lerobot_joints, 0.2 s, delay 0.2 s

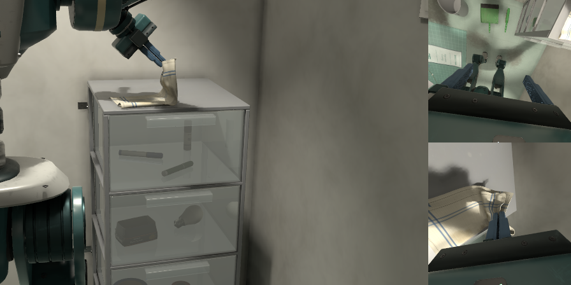R joints 99 44 -119 84 -120 94 36, 540 -434 324, 9 -73 -68, 7 -68 73, 2. L joints 116 5 -93 96 -64 87 -90, 347 -65 467, 0 0 -100, 0 -100 0, 110. Torso joints 436. Camera -919 -105 564, 91 -30 -29, -31 -95 4
{"right_j1.pos": 99.3, "right_j2.pos": 44.0, "right_j3.pos": -119.5, "right_j4.pos": 83.5, "right_j5.pos": -120.0, "right_j6.pos": 94.2, "right_j7.pos": 36.4, "right_grip.pos": 2, "left_j1.pos": 116.4, "left_j2.pos": 4.8, "left_j3.pos": -93.0, "left_j4.pos": 96.3, "left_j5.pos": -63.9, "left_j6.pos": 86.7, "left_j7.pos": -89.9, "left_grip.pos": 100, "t1.pos": 436.1}

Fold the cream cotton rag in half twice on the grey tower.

{"right_j1.pos": 94.6, "right_j2.pos": 31.2, "right_j3.pos": -124.1, "right_j4.pos": 82.7, "right_j5.pos": -122.8, "right_j6.pos": 103.2, "right_j7.pos": 48.7, "right_grip.pos": 2, "left_j1.pos": 116.5, "left_j2.pos": 4.8, "left_j3.pos": -92.9, "left_j4.pos": 96.2, "left_j5.pos": -63.8, "left_j6.pos": 86.8, "left_j7.pos": -90.0, "left_grip.pos": 100, "t1.pos": 434.9}
